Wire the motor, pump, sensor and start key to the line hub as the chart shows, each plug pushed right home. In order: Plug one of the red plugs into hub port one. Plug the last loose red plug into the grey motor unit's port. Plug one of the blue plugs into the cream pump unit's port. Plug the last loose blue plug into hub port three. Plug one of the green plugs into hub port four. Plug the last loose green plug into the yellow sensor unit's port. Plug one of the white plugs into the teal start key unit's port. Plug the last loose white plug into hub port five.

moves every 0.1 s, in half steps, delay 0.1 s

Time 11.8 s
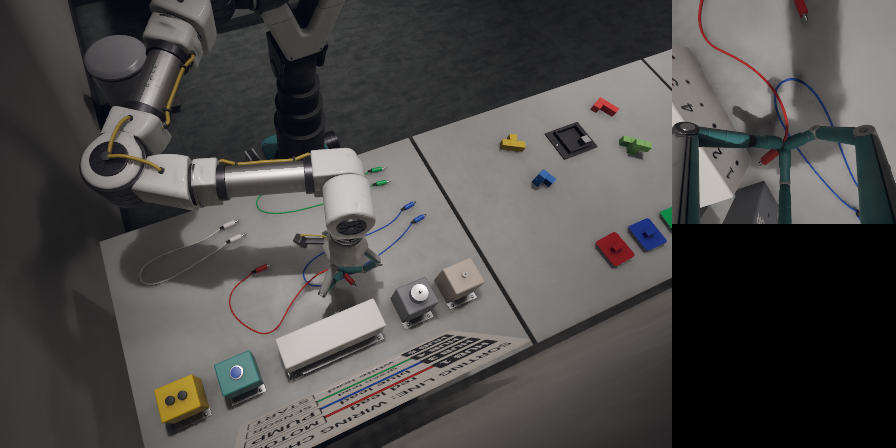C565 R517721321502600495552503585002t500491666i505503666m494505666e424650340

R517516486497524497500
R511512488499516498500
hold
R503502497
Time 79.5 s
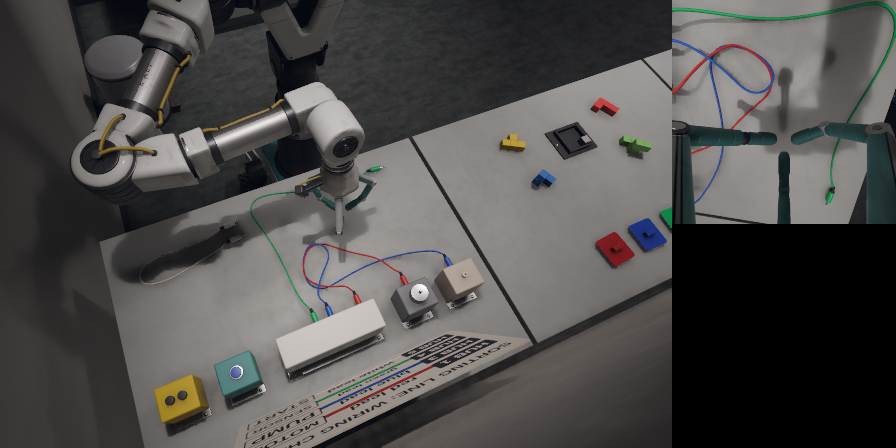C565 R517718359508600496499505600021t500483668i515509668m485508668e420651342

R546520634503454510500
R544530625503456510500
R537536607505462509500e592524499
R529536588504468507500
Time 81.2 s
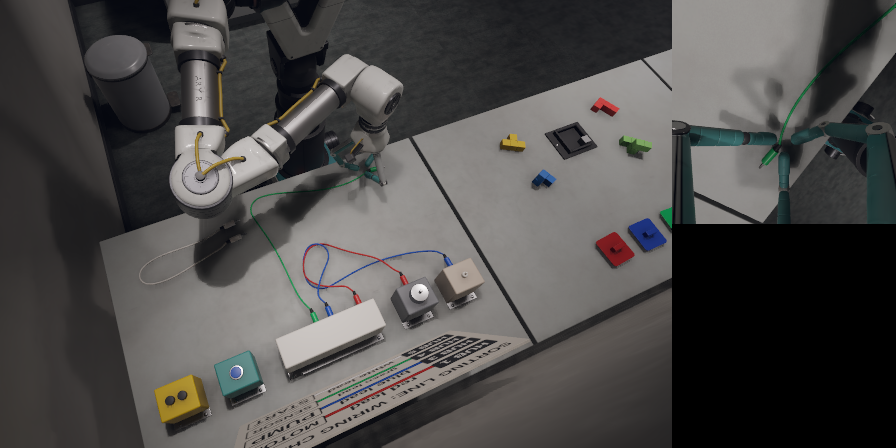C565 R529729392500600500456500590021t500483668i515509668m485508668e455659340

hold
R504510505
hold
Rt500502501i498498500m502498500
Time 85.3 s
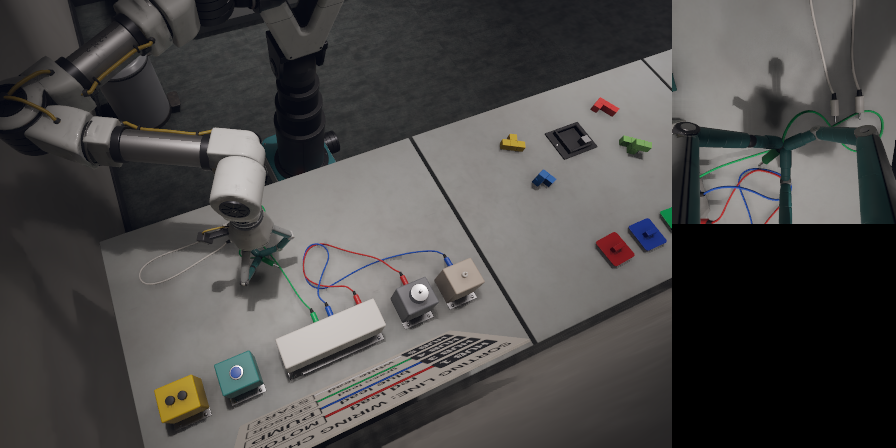C565 R470720326501600497520503598001t500492666i505504665m496505666e383643361

R398498392499534498500
R398496392497532500500
R398496392497532500500
R398496395496532498500
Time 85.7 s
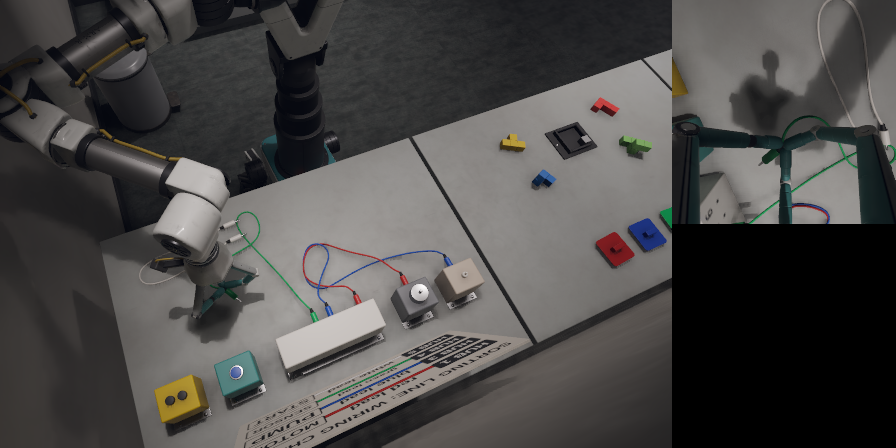C565 R454720308502600496538503593001t500492666i505504665m496505666e378641366

R402498397497532497500
R409500399497532497500e508496491
R433512407499530498500
R461522421497526500500
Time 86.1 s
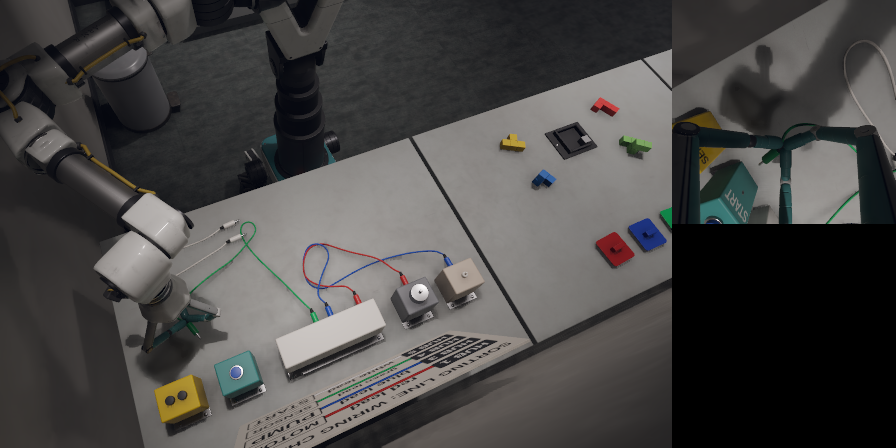C565 R438720291503600495553503585001t500492666i505504665m496505666e377641366

R487526443497518500500t500509495i491494495m508493495
R499520464497512500500i492495495m507493495
R504512483
R503504495498504501500
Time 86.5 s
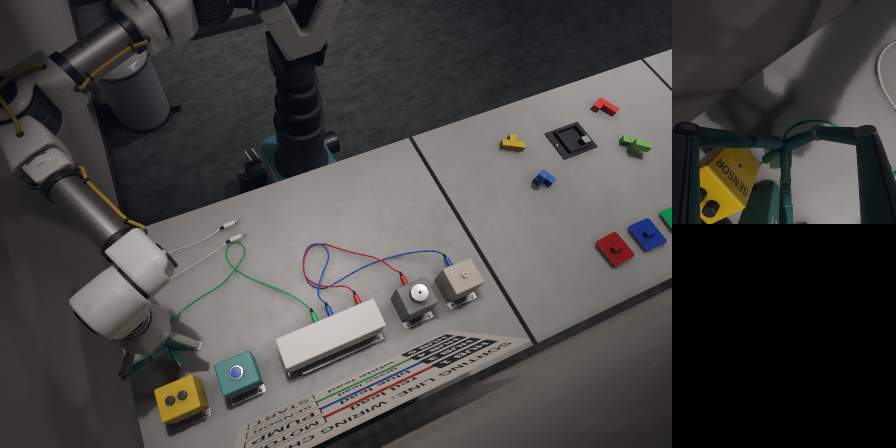C565 R433724280503600494563502578001t500492666i505503665m496505666e381642363

R503500500
hold
hold
R501496502497502500500
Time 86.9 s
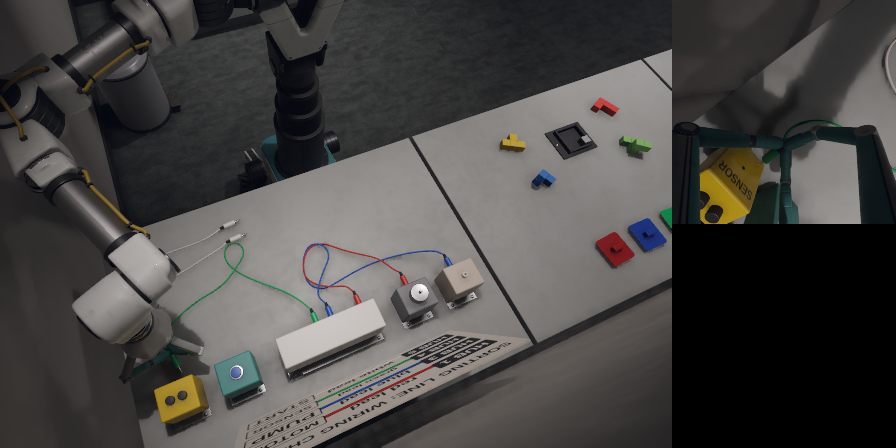C565 R433725279503600494564503577001t500492666i505504665m496505666e382642362

R503496500495506497500
R503496500492512494500
R503496497488520492500
R505496496487526490500
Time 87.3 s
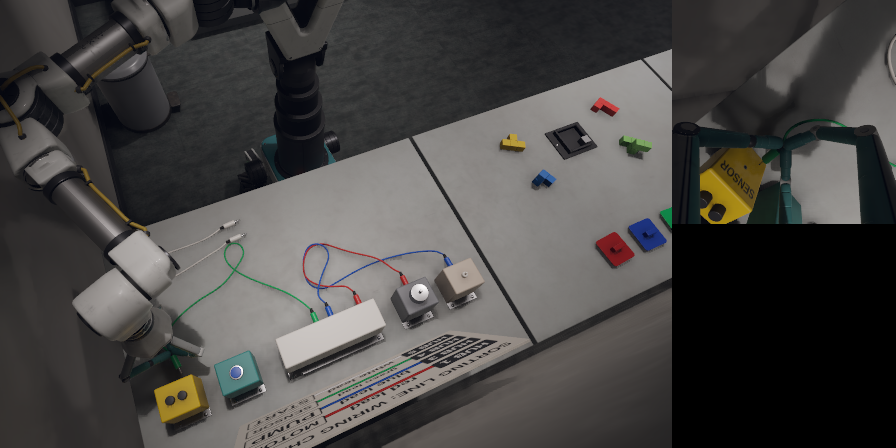C565 R434725279504600491567504574001t500492666i505504665m496505666e381642363

R505494496484530487500
R506494495484528487500
R505494496487524487500
R506496492490518490500
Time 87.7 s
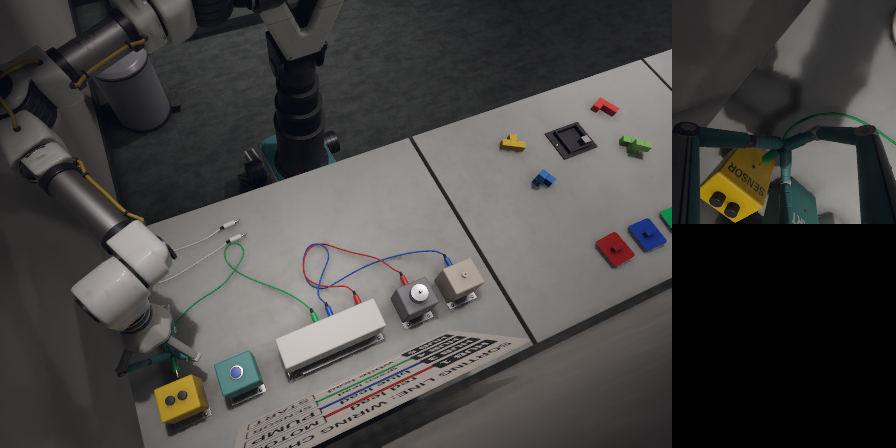C565 R435724277508598482578505563001t500492666i505503665m496505666e377642366

R508496491494512492500
R507498489
R507496489
hold
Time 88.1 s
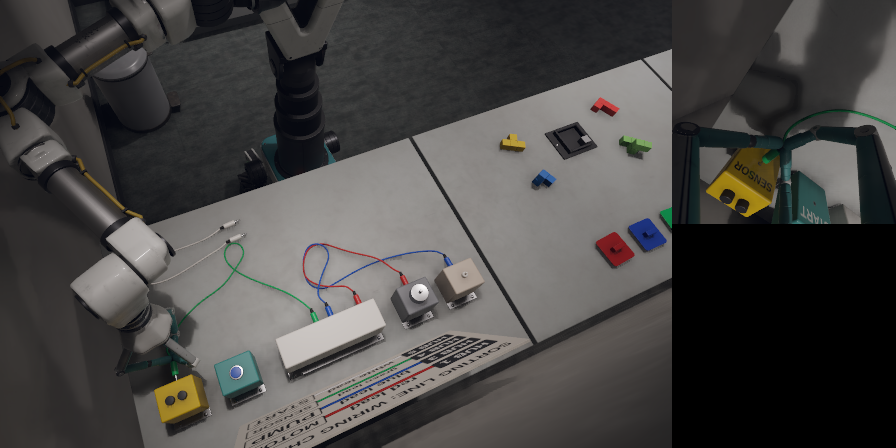C565 R436724275511597478582504557001t500492666i505503665m496505666e376642367

hold
R503496497498500501500t500510495i491494494m509492494
Rt500511494i489493493m510492493
Rt500512493i488492492m511491492
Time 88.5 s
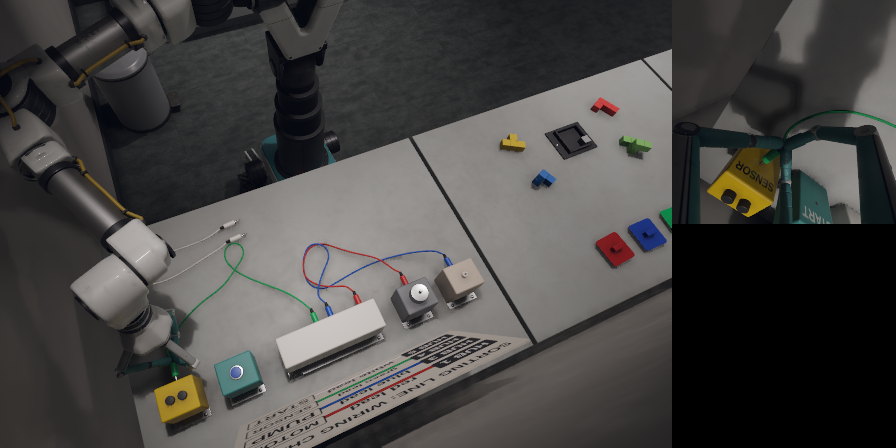C565 R436725274510597478582504557001t500492666i505504665m496505666e377642367

hold
hold
R505494496500494500500
R505494493500490503500
R507494489498484504500
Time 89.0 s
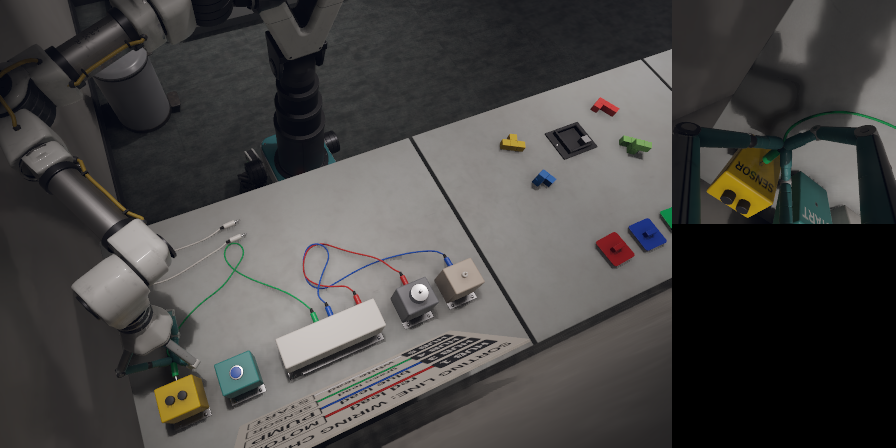C565 R436725274510597478582504558001t500492666i505504665m496505666e377642367

R508492485497480505500
R512492483497476505500
R512492480497478505500
R515492480498482504500
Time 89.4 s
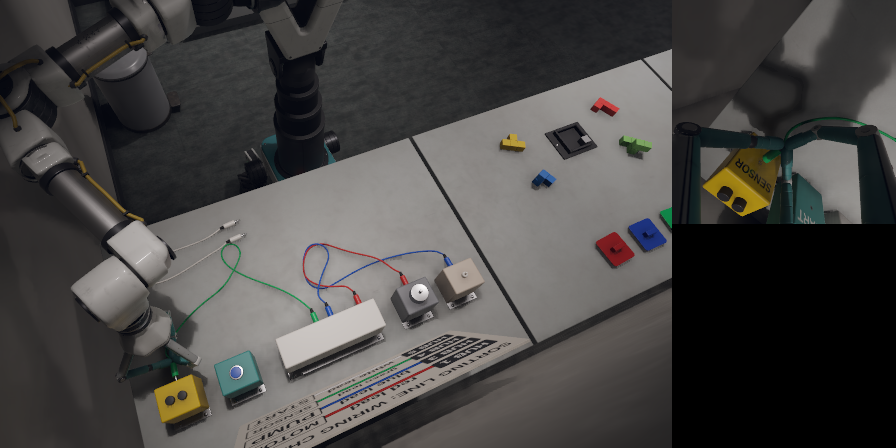C565 R435725274510597478575507566001t500493665i506505666m497506666e377643366

R516490479500486503500
R518490478
hold
R519486479
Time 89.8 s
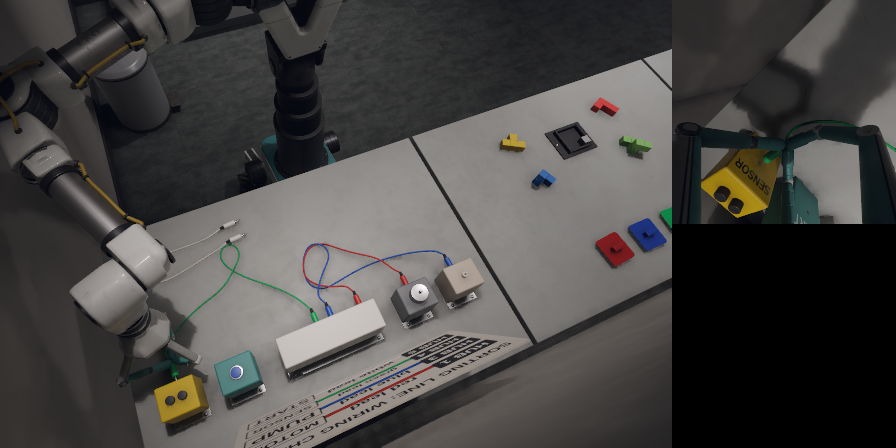C565 R435726273510597478571508570002t500495664i507506666m498507666e378643366

hold
hold
R518482488
R516482494
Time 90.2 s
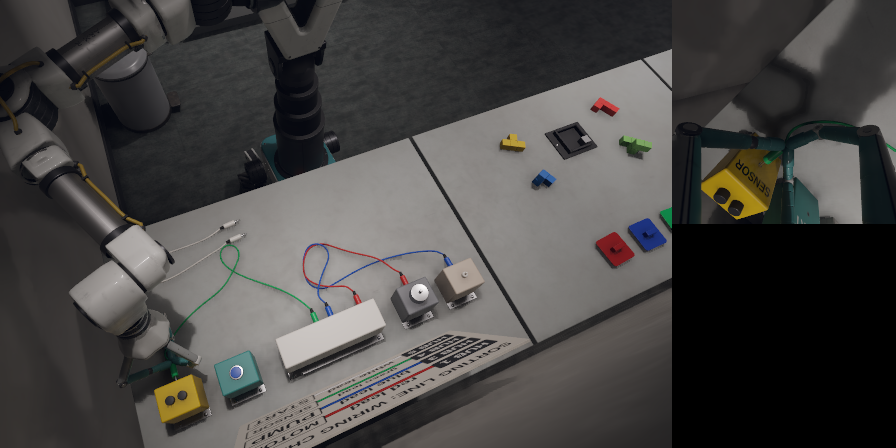C565 R435726273510597478571508570002t500495664i507506666m498507666e378643365

R513482500
R511484504
R508488504
R505492503
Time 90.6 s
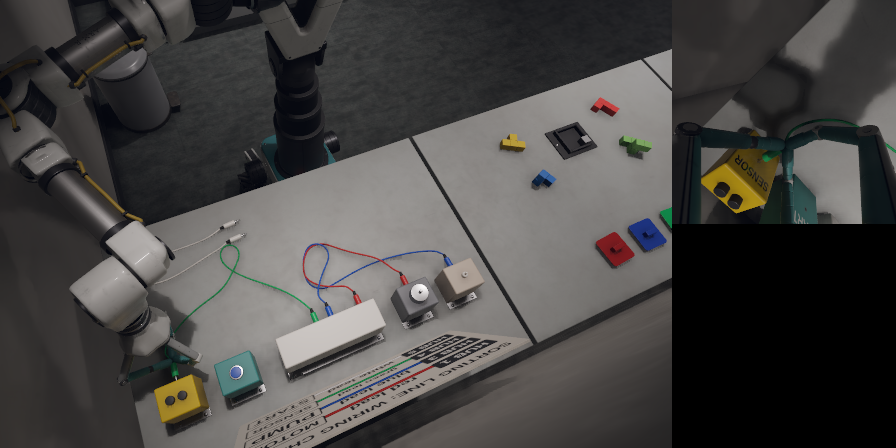C565 R436725274511597478570509571001t500494665i506505666m498507666e377643366

hold
hold
hold
hold
R506492498
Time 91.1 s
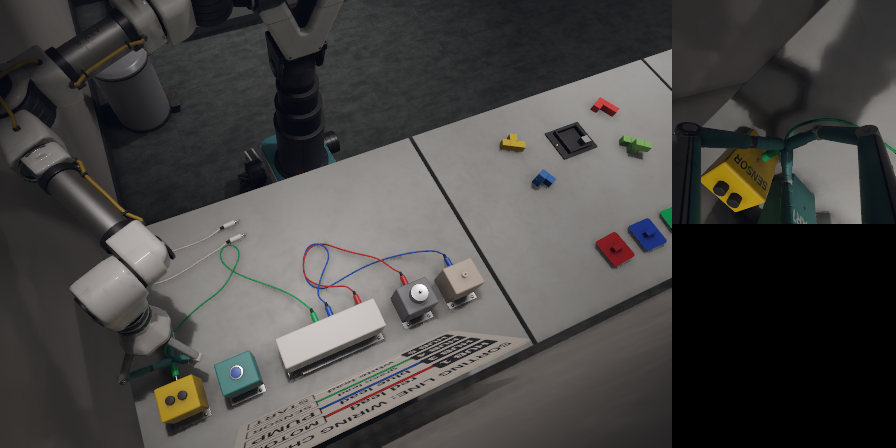C565 R436725274510597478570508571001t500494665i506505666m497506666e377643367

R506492495
R508490491
R511490485
R513490481
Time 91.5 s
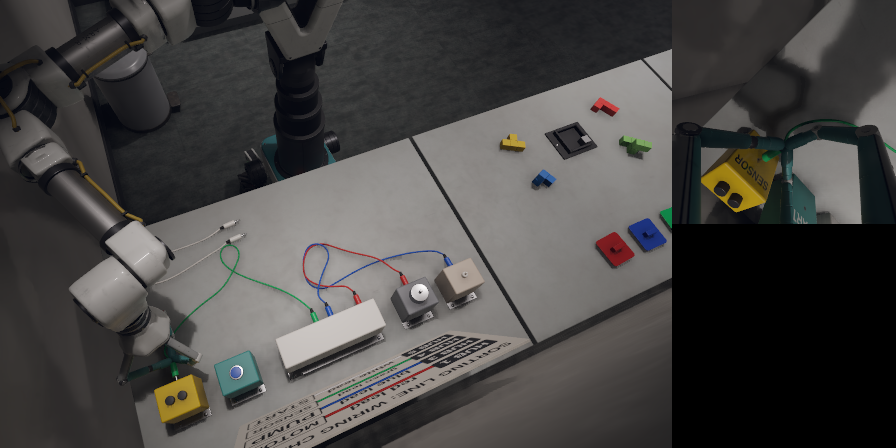C565 R435724274510597479570508571001t500494665i506505666m497506666e377643366

R516490479
R518490475497498500500
R521488475
R522488474
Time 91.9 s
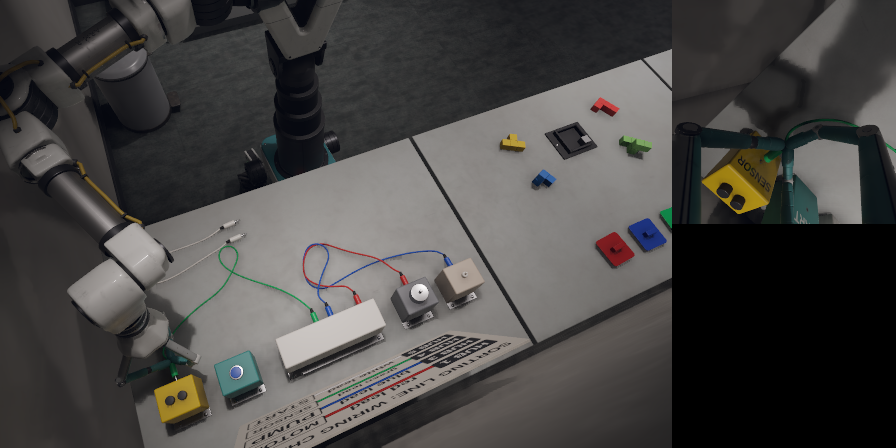C565 R435725273510597479570508571001t500494665i507505666m498507666e378643366

R525486474
hold
hold
hold
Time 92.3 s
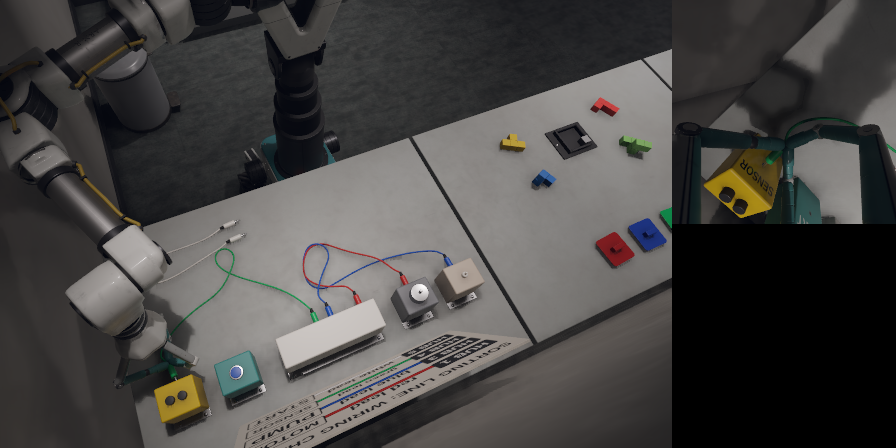C565 R434725272510597478571509570002t500494664i508505666m499507666e378643366

hold
Rt500508497i487495494m507491494
Rt500509496i485495493m509490492
hold
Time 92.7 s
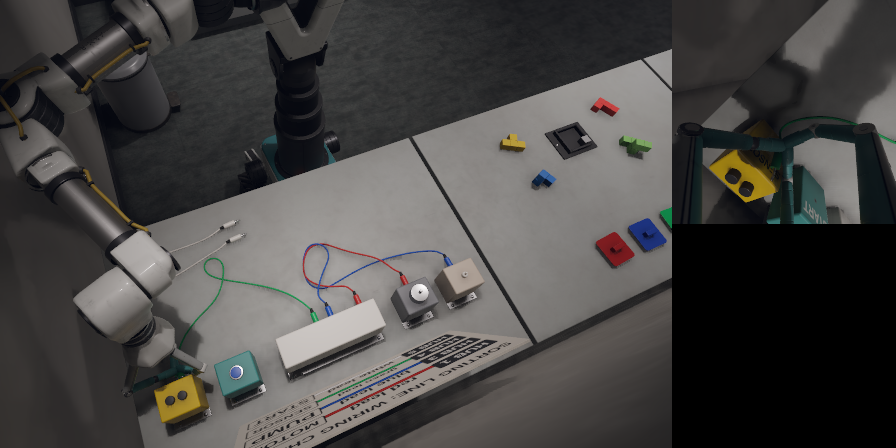C565 R439723269511597477569509571000t500496664i506500665m500505666e381643363

Rt500509495i484494492
R498496504m510489491
R495494512
R491490523
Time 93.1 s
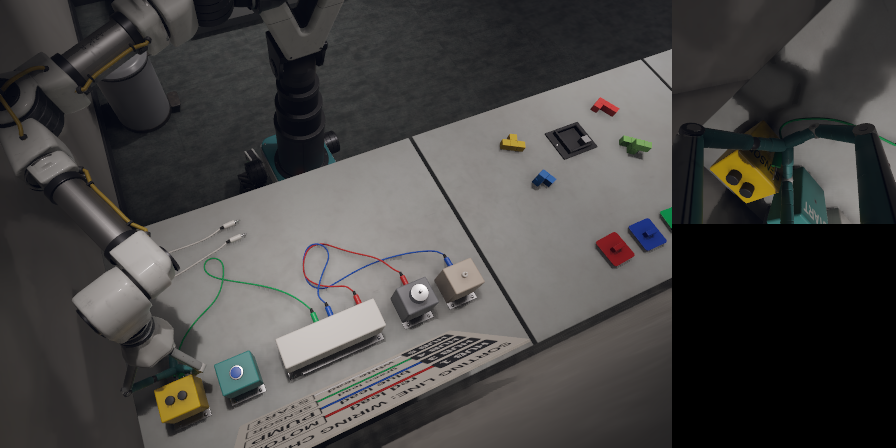C565 R438723269510597477570509571000t500497664i506501666m500506666e380643363

R479488546506502501500
R504498499500500500500
R508500485
hold
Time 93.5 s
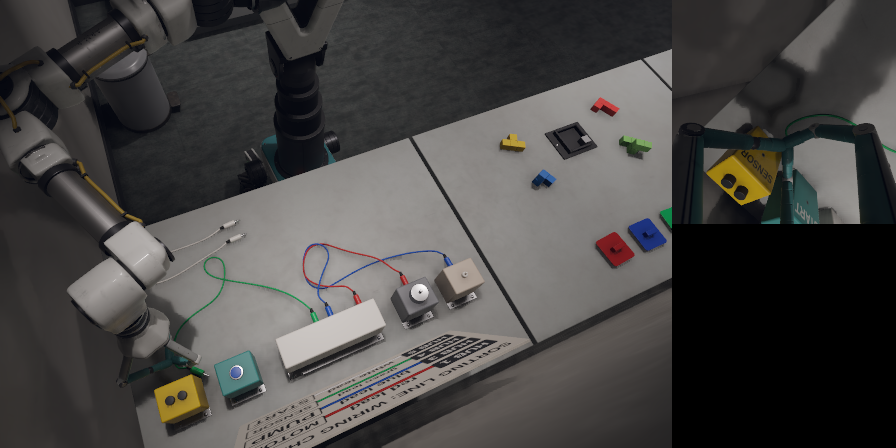C565 R436722273510597478570509571000t500497664i506501666m500506666e378643366

hold
hold
R496496508501502502500i485494492m509490492
R496500514507506502500t500503498i491498495m503493495
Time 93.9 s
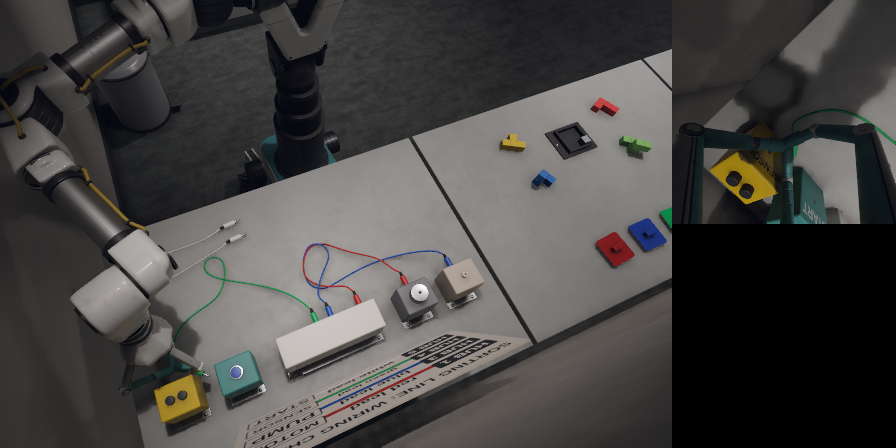C565 R437723270510597478570509571000t500497664i506501666m500506666e380644364

R489502527515512506500t500495502i500503500m494499500
R482502538522518508500t500490503i505506501m489501501
R479508546529522510500i505505501
R477514548530524511500
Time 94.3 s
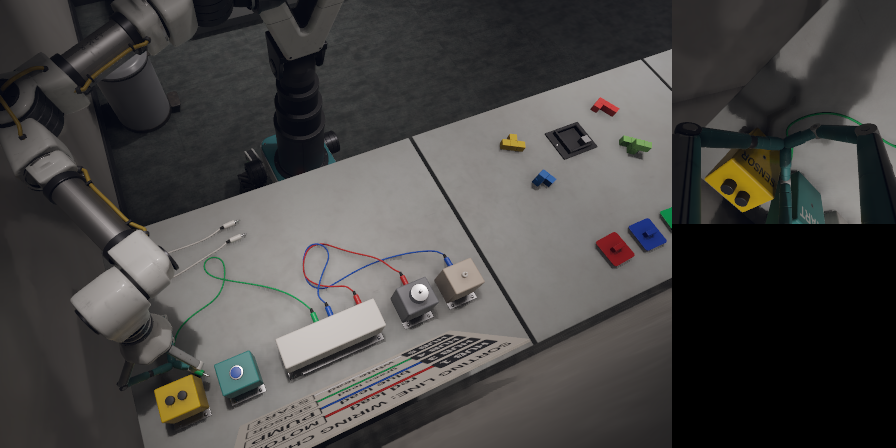C565 R436724273507598483573506568003t500492666i507504666m494505666e381644363

R480528542526520510500i502501501
R486540530519516507500
R493542519
R496534511
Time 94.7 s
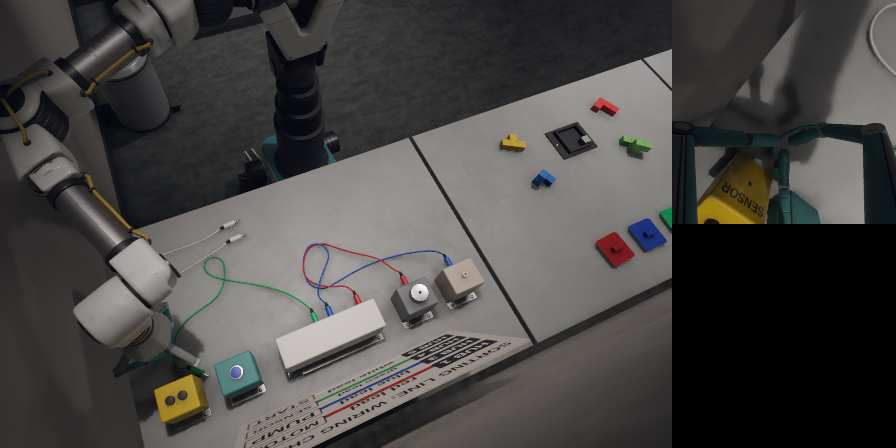C565 R432728280501600497580501560013t500487667i511506667m489506667e383645361

R499520506
hold
hold
Rt500502500i498499501m502499500
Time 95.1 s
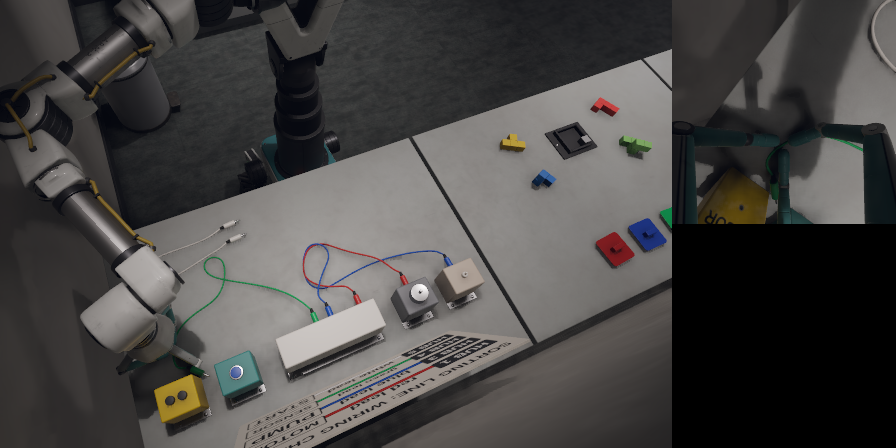C565 R431732281500600499582500558013t500487667i511506667m489506667e384646361

Rt500504500i497498501m504498500
Rt500504500m504498500
Rt500504500i497498501m504498500
Rt500504500i497498501m504498500
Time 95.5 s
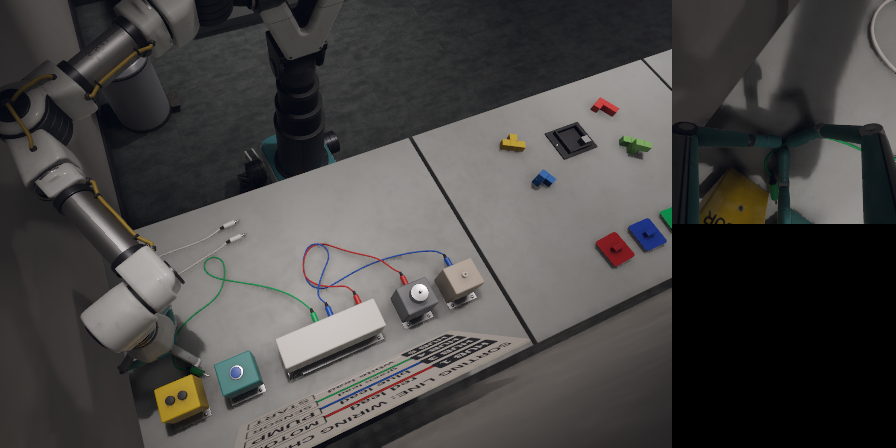C565 R431733281500600500582500558007t500490667i509505666m492505667e384646361

Rt500504500i497498501m504498500
Rt500504500i500500501m504497500
Rt500505500i501501501m505497500
Rt500505500
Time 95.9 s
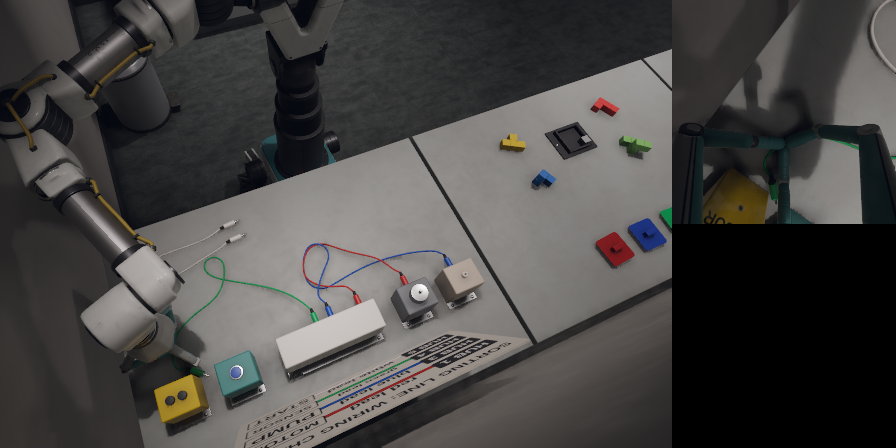C565 R431732281500600499582500558001t500495668i508504667m495503668e384646361

Rt500506499m501499499
Rt500503497i498498499m504497497
Rt500508494i492495496m510493493
Rt500512491i486492492m515489489
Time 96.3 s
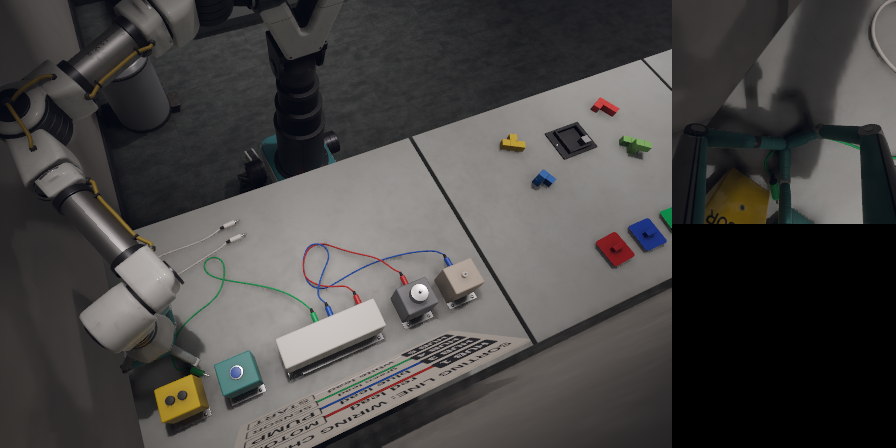C565 R431732281500600499582500558001t500497668i508505667m495505669e384646361

Rt500513491i486492492m517489489
hold
hold
hold
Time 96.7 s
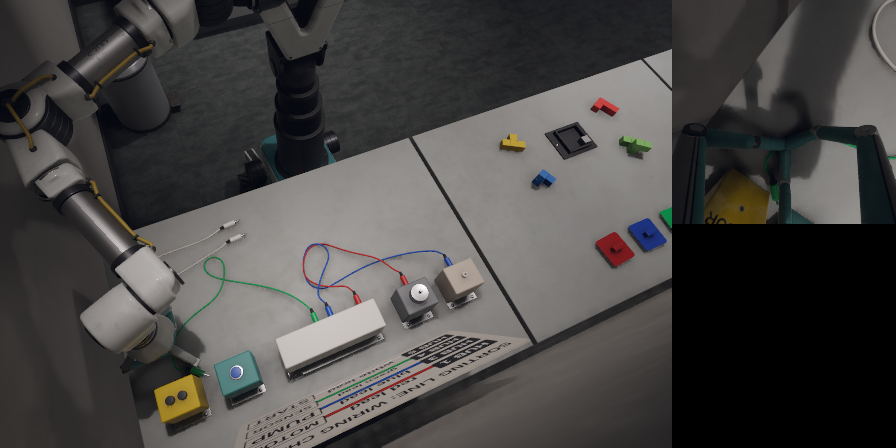C565 R431733281500600499582500558000t500497667i505504666m495505667e384646361

R497500513
R494498524
R485498541
R476496556
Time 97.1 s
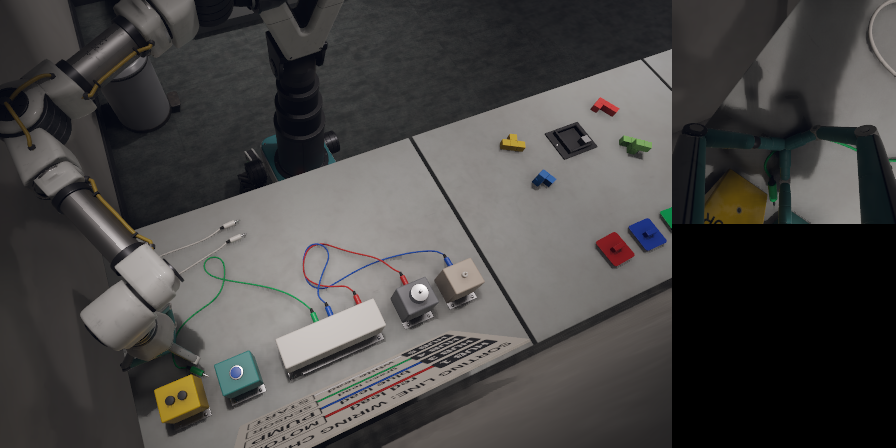C565 R431733283500600499582500558000t500497667i505504666m495505667e383646361

R473496564
R470496567
R470496567
R471496563
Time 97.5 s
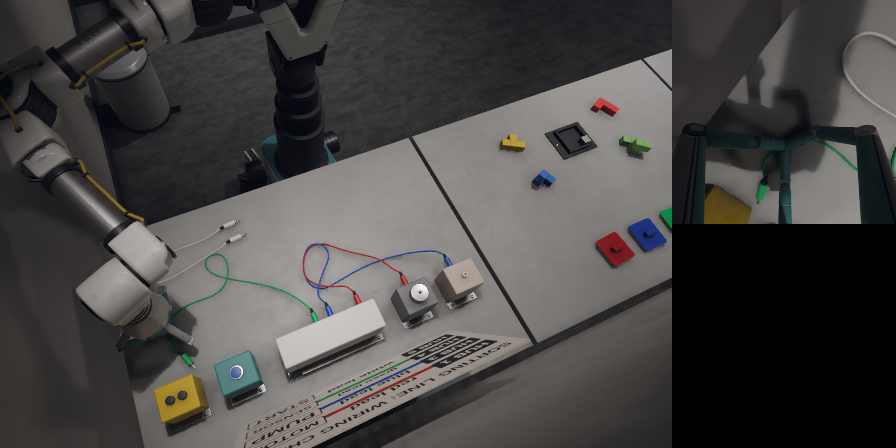C565 R426733292500600499581501558000t500497667i505504666m495505667e376644368

R477496553
R483496540m516489490
R492496525t500506495i494496495m510492493
R496496514t500495498i503501499m499499497
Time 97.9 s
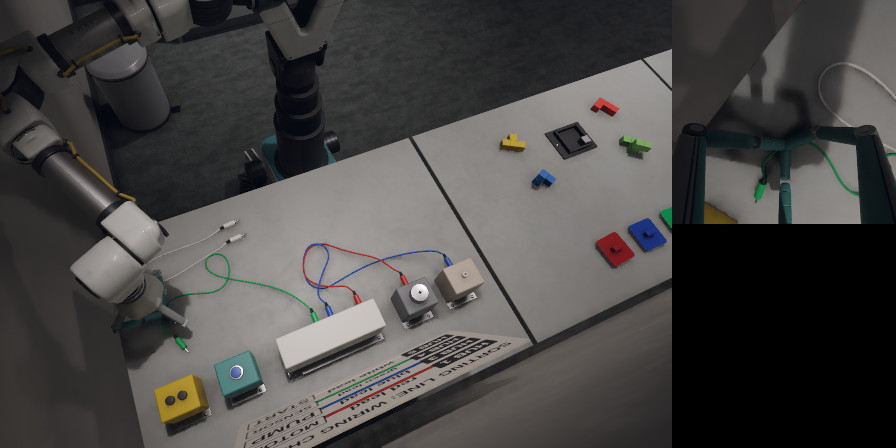C565 R423732300500600499582500558000t500497667i505504666m495505667e370641374

Rt500487500i509505501m491503500
Rt500487501i509505502m489505500
Rt500492502m492504502
Rm497502501
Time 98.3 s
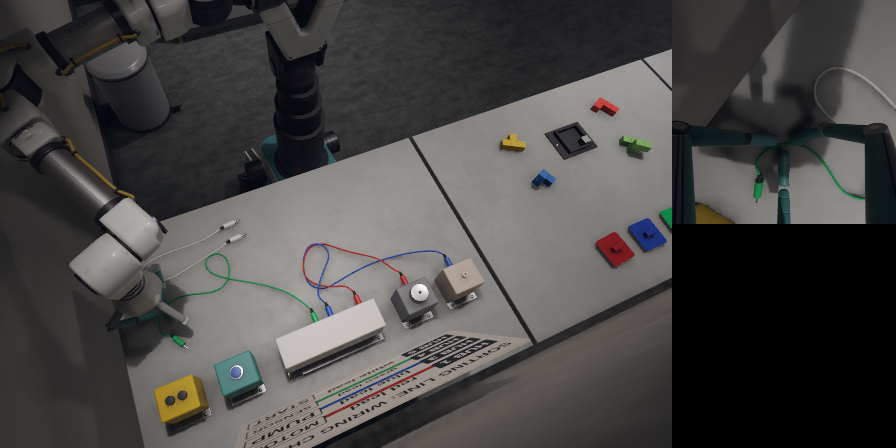C565 R422732301500600499581500558016t500485667i512507667m488507667e369641375

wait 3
R501486502
R501476502500498500500
R502468496500488500500
R504470489500476500500
